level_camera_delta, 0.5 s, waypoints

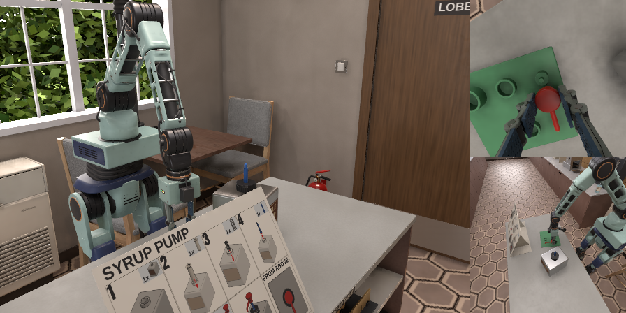R -152 546 973, 0 100 0, 80 0 60, 38. Camera 598, 0 30 95, 100 1 0

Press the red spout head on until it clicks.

R525365517501482500490
